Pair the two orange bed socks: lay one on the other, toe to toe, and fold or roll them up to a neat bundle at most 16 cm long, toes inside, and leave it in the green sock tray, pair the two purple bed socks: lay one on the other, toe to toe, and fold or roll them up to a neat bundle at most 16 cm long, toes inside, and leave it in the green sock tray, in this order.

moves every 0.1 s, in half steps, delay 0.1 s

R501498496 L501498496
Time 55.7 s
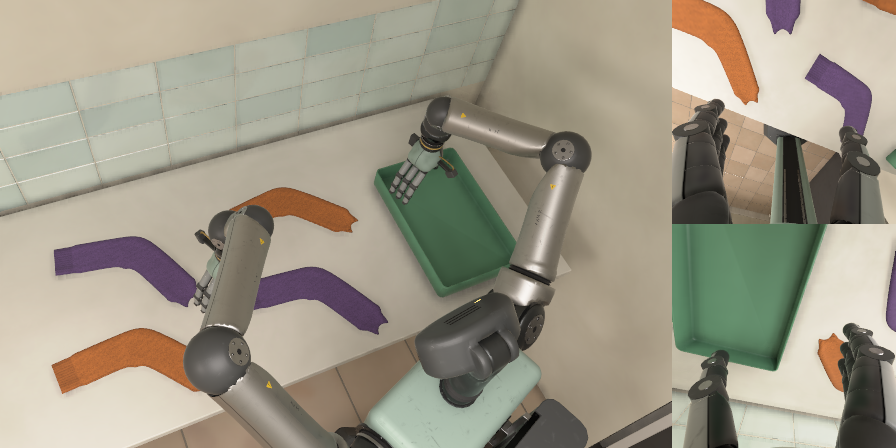C557 R591842509500600499430499428126t500425645i523574647m500574647r477574647e644747460 L477825415500600500570500572126t500576645i523426647m500426647r477426647e482738339

R501492496 L501494496
R501480496e494482501 L500482498e501484504
R500462498e494466503 L500464498e499468506
R500450498e494454501 L501450496e501456504
R501446496e494454499 L501448494e503456504
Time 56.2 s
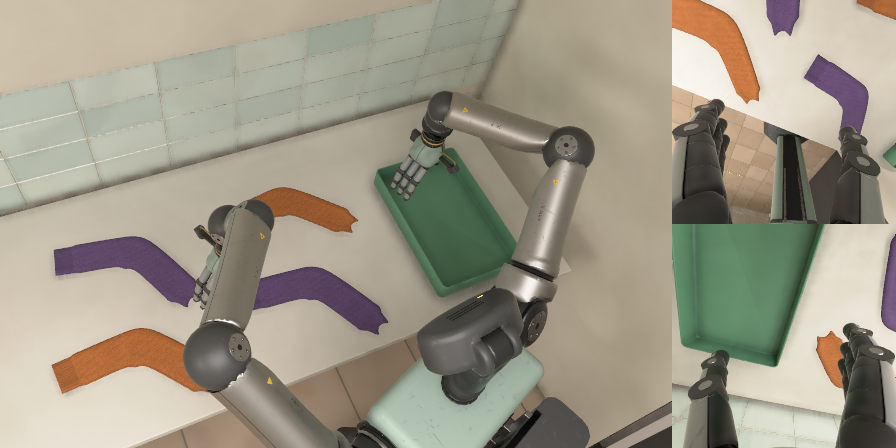C557 R591836510500600499430499428126t500425645i523574647m500574647r477574647e644744460 L477820415500600500570500572126t500576645i523426647m500426647r477426647e482734339

R501448496e494456501 L501450496e503458504
R501454496e494458501 L500454498e501460506
R500458498e494458503 L500458498e501460506
R500460498e494460503 L500460498e499460506
R501468496e495464505 L501470496e495464505
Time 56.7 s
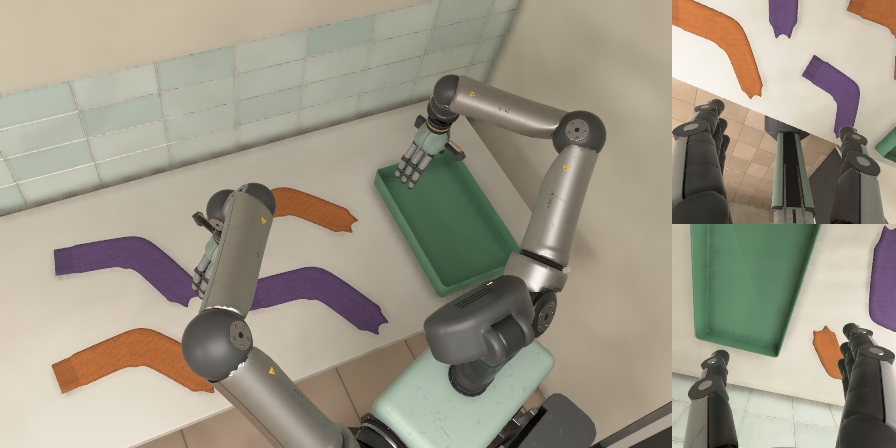C557 R591824509500600499430499428126t500425645i523574647m500574647r477574647e644731460 L477807415500600499570500572126t500576645i523426647m500426647r477426647e482722339

R501482496 L501484496
hold
hold
hold
hold
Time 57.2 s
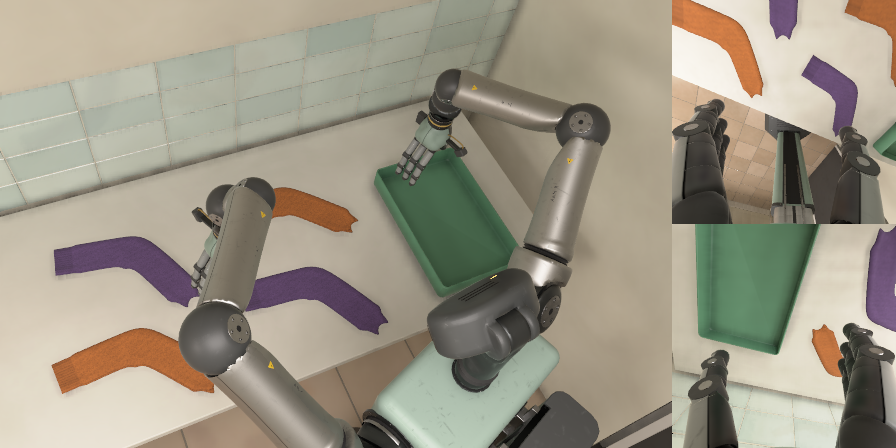C557 R591821510500600499430499428126t500425645i523574647m500574647r477574647e644727460 L477804415500600499570500572126t500576645i523426647m500426647r477426647e482717339

hold
Li500496498r500496498
Li500487494r500487494
Li500481490r500481490
Li500477486r500477486
Li500485490r500485490
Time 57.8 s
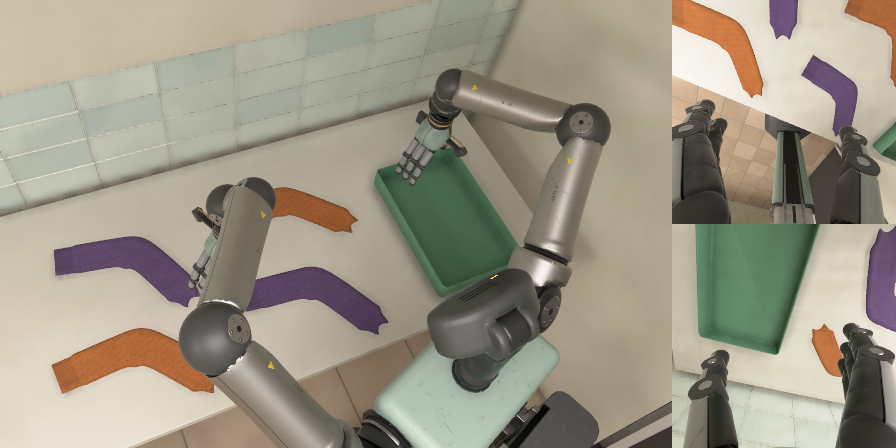C557 R591821509500600499430499428126t500425645i523574647m500574647r477574647e644727460 L477804415500600499570500572126t500576645i523414641m500426647r477414641e482717339

Li500490492r500490492
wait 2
Li500498498r500498498
Ri500504498r500504498
Ri500513494r500513494
Ri500518490r500518490
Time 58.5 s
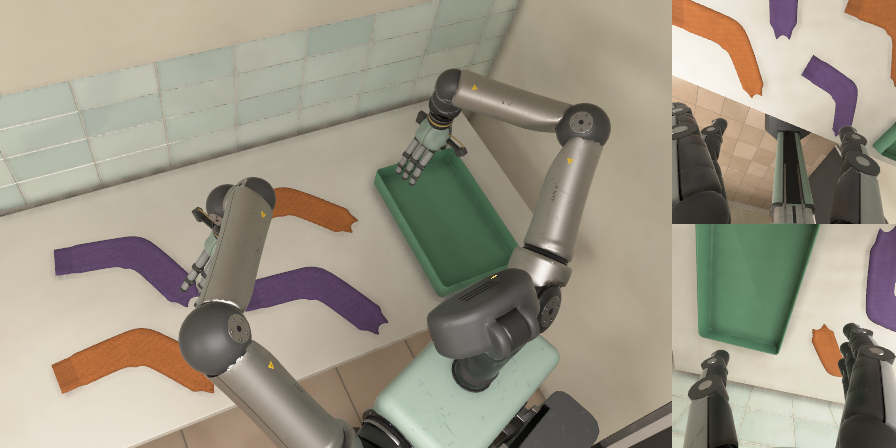C557 R591821509500600499430499428126t500425645i523574646m500574647r477574646e644727460 L477804415500600499570500572126t500576645i523399631m500426647r477399631e482717339

Ri500519489r500519489
Ri500516489r500516489
Ri500512491r500512491
hold
hold
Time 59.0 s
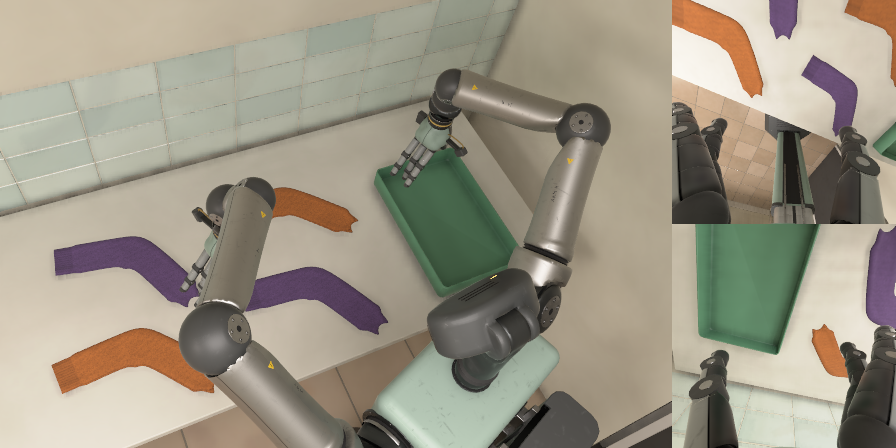C557 R591821509500600499430499428126t500424645i523600632m500574647r477600632e644727460 L477804415500600499570500572126t500576645i523399631m500426647r477399631e482717339

hold
R501498496
R504498497500502500500
R510498497500506502500
R518496500502508502500
R524496501502510502500
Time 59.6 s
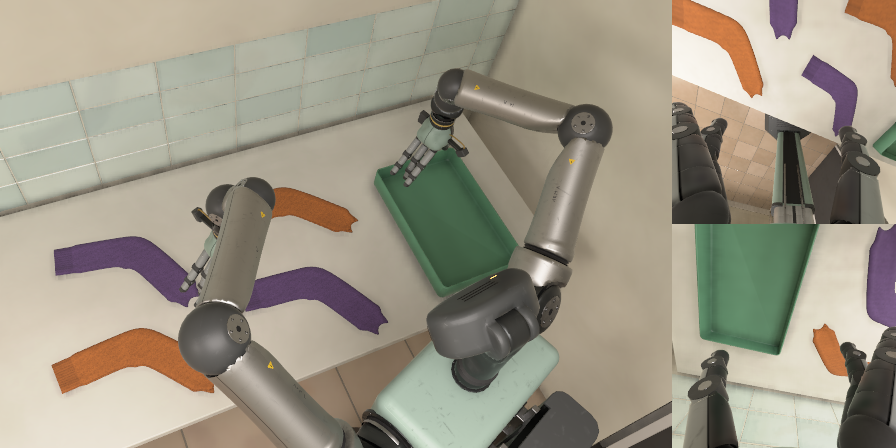C557 R592821510499600499428499430126t500424645i523603629m500574647r477603629e645727460 L477804415500600499570500572126t500576645i523399631m500426647r477399631e482717339

R528498500499512504500e519502496
R532500500497516504500e523504495
R534500498499518506500e529510494
R539504497497520506500e535514493
R539508495497522508500e537518493
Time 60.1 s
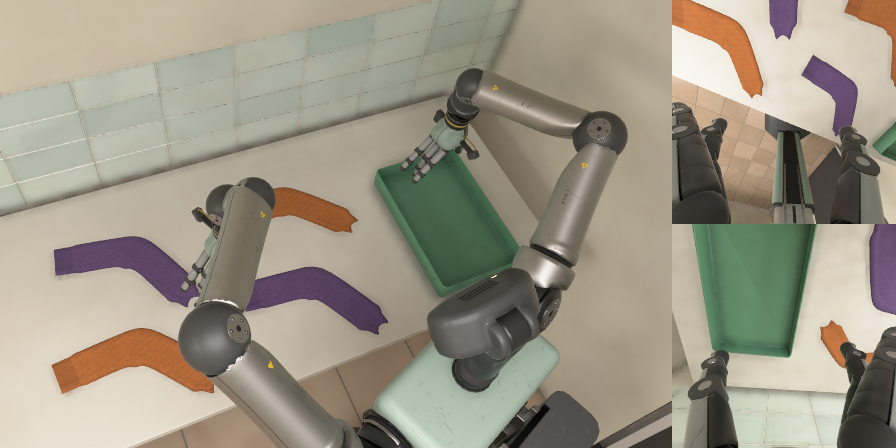C557 R600821510495600498420495441126t500424645i523603629m500574647r477603629e653729458 L477804415500600499570500572126t500576645i523399631m500426647r477399631e482717339

R539512493495522507500e539522491
R538518489495524509500e541526491
R534522484493526509500e543532492
R531526480491526511500e543538494
R523532477489524511500e541544493
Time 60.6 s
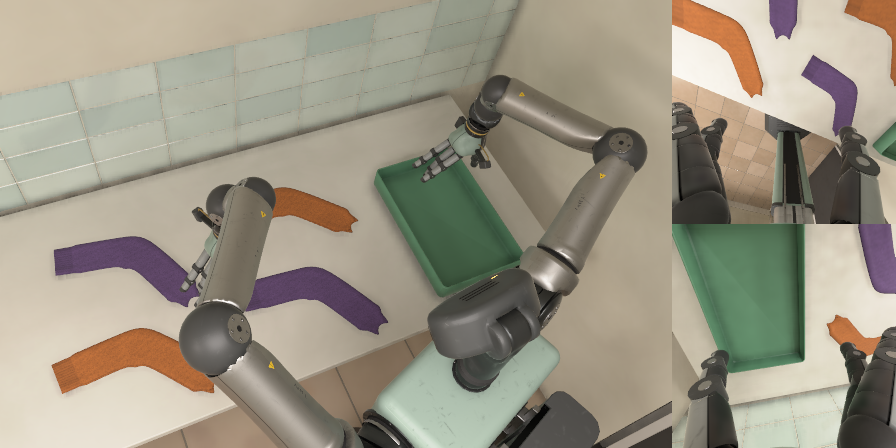C557 R610827508486599495409485461126t500424645i523603629m500574647r477603629e666736455 L477804415500600499570500572126t500576645i523399631m500426647r477399631e482717339

R516538474488524513500e537548495
R506544469486524512500e537558497
R495546463484522512500
R485550460482520512500e524566503
R473552458482518512500e515568506
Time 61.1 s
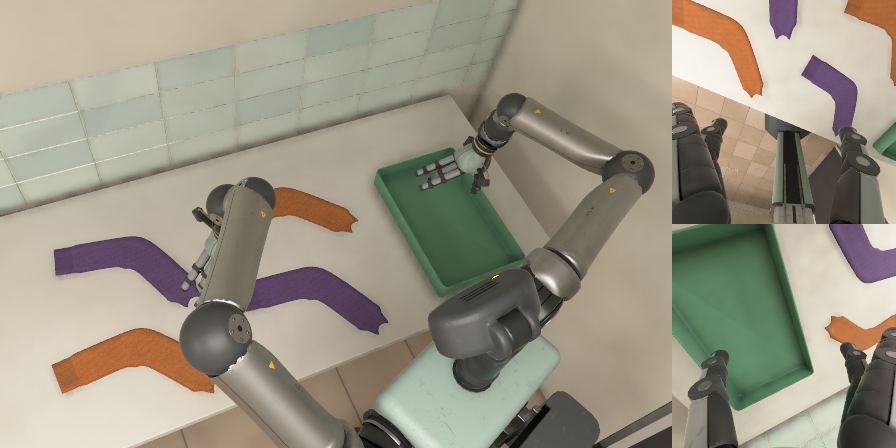C557 R610838500472595486406470484126t500424645i523603629m500574647r477603629e677750454 L477804415500600499570500572126t500576645i523399631m500426647r477399631e482717339

R460552452482514512500e507570509
R446550449481512510500e498578516
R436546447481510510500e487576519
R425542442481506508500
R417534439483504508500e473574525
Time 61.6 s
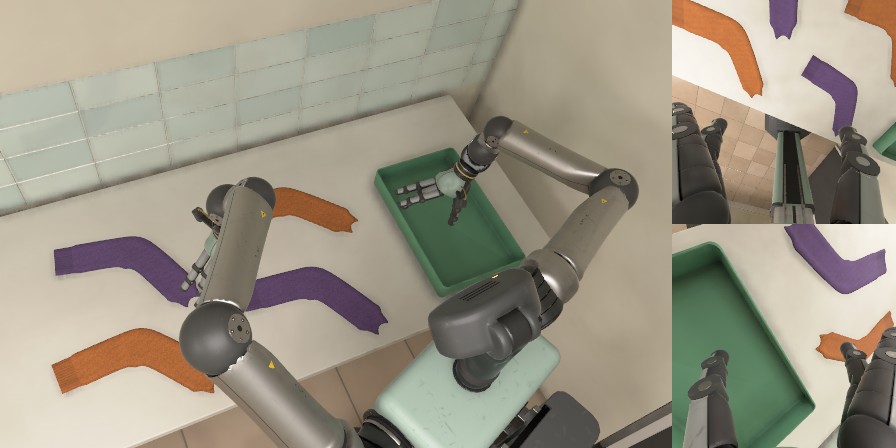C557 R596852488461588474408460501126t500424645i523603629m500574647r477603629e678768456 L477804415500600499570500572126t500576645i523399631m500426647r477399631e482717339

R412526436483500506500e462564527
R408520435485496504500e452554530
R396512430486494502500e437552536
R398506428488492500500e431542537
R410500432492490499500e431528533
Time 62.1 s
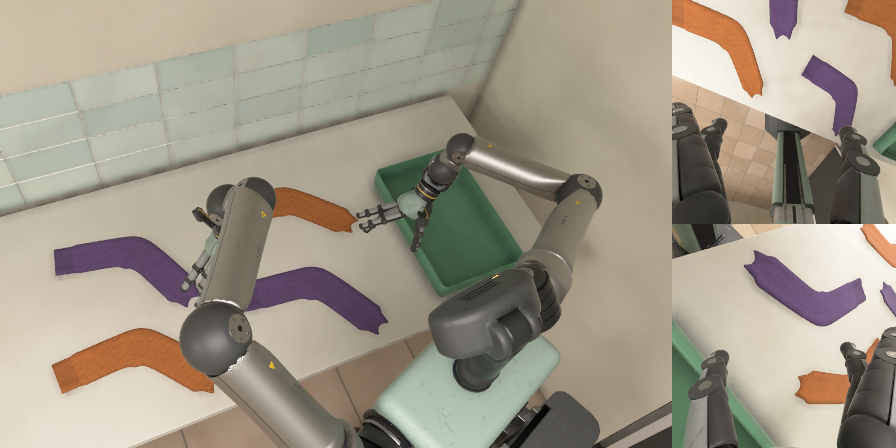C557 R571858471460583461409458505126t500424645i523603629m500574647r477603629e668784463 L477804415500600499570500572126t500576645i523399631m500426647r477399631e482717339

R414494432494488497500e425520533
R422490435499488494500e421506532
R430486436501488492500e417496531
R439484442505488493500e420488528
R446484449507488491500e422482522
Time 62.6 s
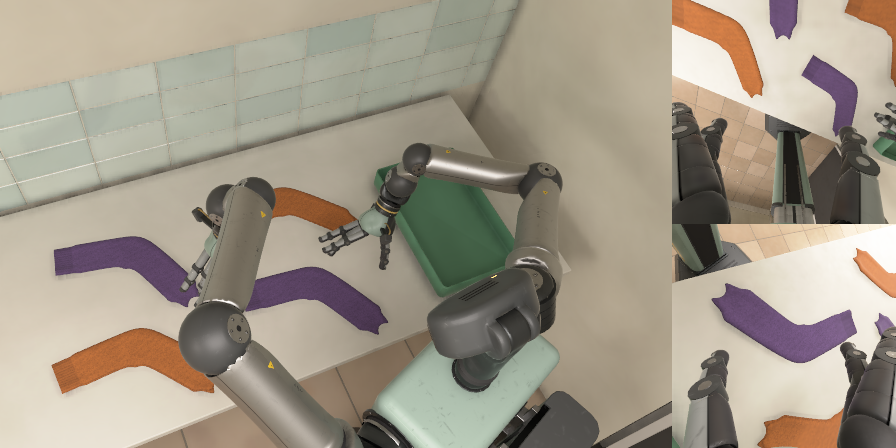C557 R550856453469584455407463496126t500424645i523603629m500574647r477603629e648788472 L477804415500600499570500572126t500576645i523399631m500426647r477399631e482717339

R454484454509488491500e423472520
R461484459513488490500e423466516
R470486466515490490500e425458514
R475484473518492488500e430450509
R480486481518492488500e433452505
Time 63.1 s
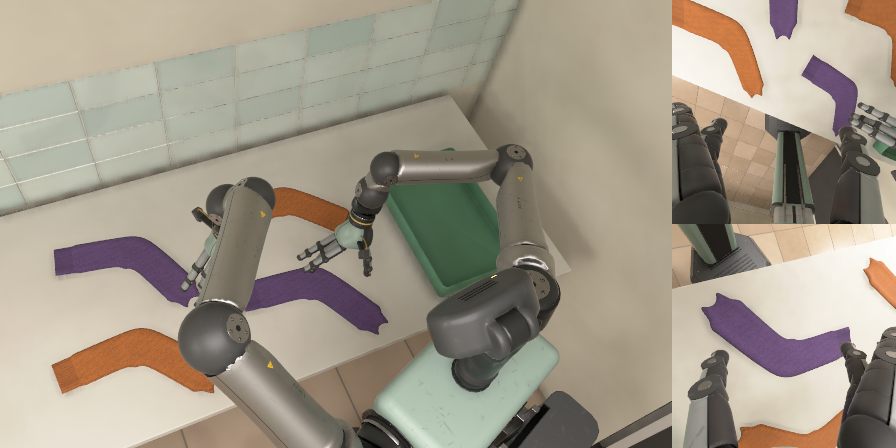C557 R540852443482591462405474482126t500424645i523603629m500574647r477603629e628779477 L477804415500600499570500572126t500576645i523399631m500426647r477399631e482717339

R485486488519494490500e443452501
R491486495519496490500e450446497
R496488497519496490500e452452494
R496486501519496490500e453456492
R497486506519498492500e461456491
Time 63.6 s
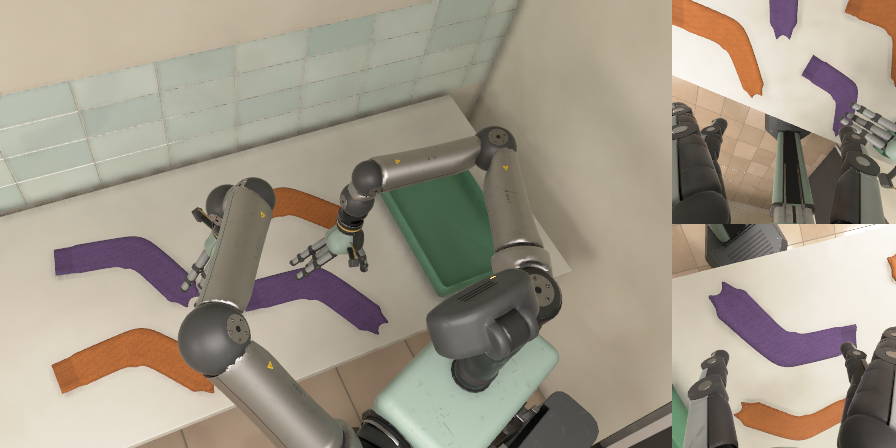C557 R537850442492597479404487474126t500424645i523603629m500574647r477603629e614766477 L477804415500600499570500572126t500576645i523399631m500426647r477399631e482717339

R501488508517500494500e467454488
R503488510517500494500e471460488
R503488510515500494500e473466488
R503488510513500496500e477472489
R503490508510500497500e481476489
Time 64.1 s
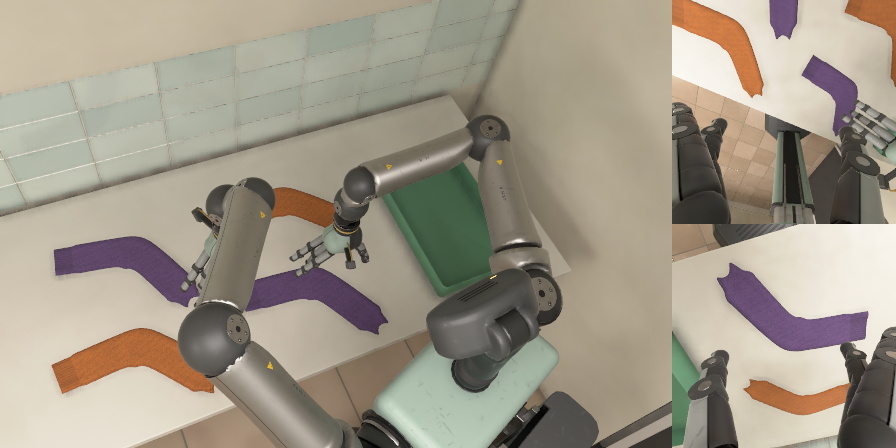C557 R538847446498600493404497472126t500424645i523603629m500574647r477603629e606755474 L477804414500600499570500572126t500576645i523399631m500426647r477399631e482717339

R503492506508500497500e485482492
R501494504506500499500e489488494
R502496502504500499500
hold
hold
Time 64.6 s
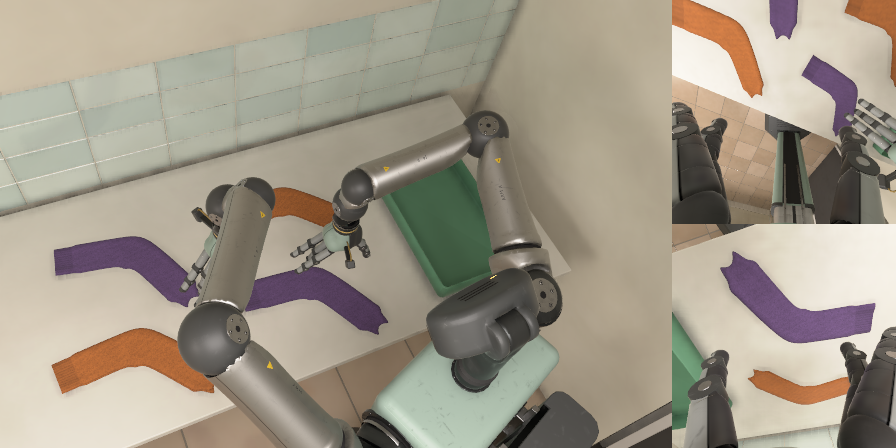C557 R538845448500600500404500472126t500424645i523603629m500574647r477603629e604750472 L477804415500600499570500572126t500576645i523399631m500426647r477399631e482717339

hold
hold
R501498496
R501496494
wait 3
R495502491500502500500t500503500m500497500 L493512491t500497500i500498498m500503500r500498498
R486508480500504500500t500506500m500494500e473492490 L484528482t500494500m500506500
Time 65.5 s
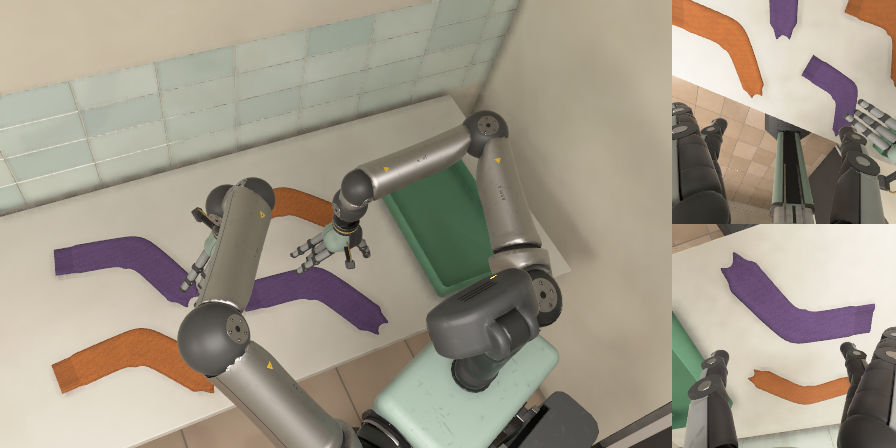C557 R538845448500600500404500472126t500424645i523603629m500574647r477603629e604750472 L477804414500600499570500572126t500576645i523399631m500426647r477399631e482717339

R476514469502508500500t500509500m500491500e458486484 L472546470500498500500t500491500m500509500
R469516462502510500500t500510500m500491500e453496486 L461560463500496500500t500490500m500510500
R464520455500510500500t500510500m500490500e446510485 L455572458502496500500t500490500m500510500
R462522453500510500500t500508500m500490500e444516485 L453576458t500492500m500510500
R462520453500510502500t500506499m500489499e444516483 L453576458500498500500t500494500m500511500e457550476
